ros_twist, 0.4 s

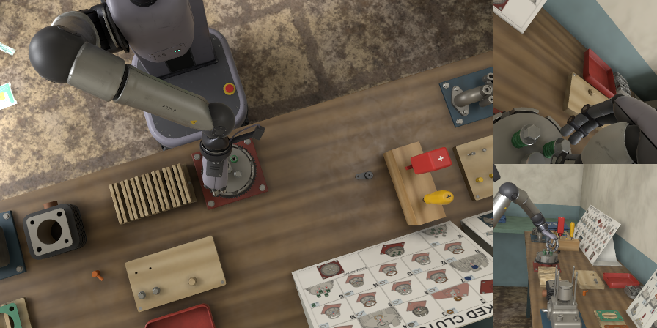R 455 33 116, 0 0 -100, 91 -42 0, 17, tips 12 24 105, 20 53 105, 5 55 106, -8 36 47. Base. Camera 548 61 1122, -11 3 -99, 31 95 0

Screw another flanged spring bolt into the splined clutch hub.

twist: {linear: {x: -0.004, y: 0.002, z: -0.001}, angular: {x: 0.01, y: 0.01, z: 2.00}}
gripper: {position: 0.017}
thumb: {thumb_x: 0.000, thumb_y: 0.000, thumb_z: 0.000}
index: {index_x: 0.000, index_y: 0.000, index_z: 0.000}
middle: {middle_x: 0.000, middle_y: 0.000, middle_z: 0.000}
ring: {ring_x: 0.000, ring_y: -0.005, ring_z: 0.019}
cmd_vel: {linear: {x: 0.000, y: 0.000}, angular: {z: 0.000}}
